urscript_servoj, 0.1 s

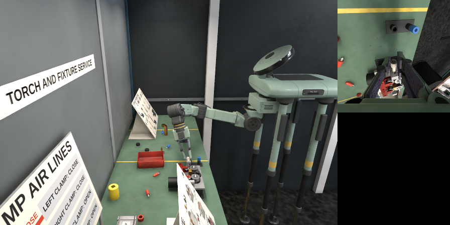R joints 8 100 -74 72 -64 96 164, 688 358 97, -25 31 -92, -96 1 27, 17. Torso joints 616. Base. Camera 784 1391 730, 0 -94 -35, -100 0 -1
servoj([0.1411, 1.7468, -1.2929, 1.2588, -1.1174, 1.6824, 2.8603])
rq_move(219)
set_torso([0.616])
set_base([0.000, 0.000, 0.0000])

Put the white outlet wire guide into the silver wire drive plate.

servoj([0.1253, 1.7504, -1.2982, 1.2443, -1.1185, 1.6834, 2.8607])
rq_move(236)
set_base([0.000, 0.000, 0.0005])
